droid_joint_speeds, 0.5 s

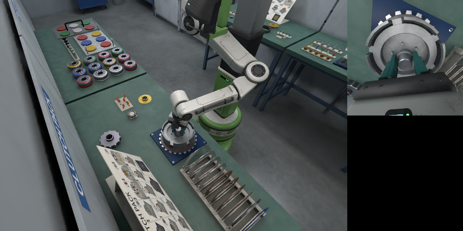R joints -101 73 114 114 -64 -76 -50, 584 219 939, 1 0 -100, -51 86 0, 41. Torso joints 576. Base. Camera 942 669 1721, -39 -53 -75, -81 58 1

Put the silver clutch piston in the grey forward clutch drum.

[0.00, -0.03, 0.03, -0.04, 0.04, 0.03, 0.02, 0.67, 0.000, 0.000, 0.000, 0.000]
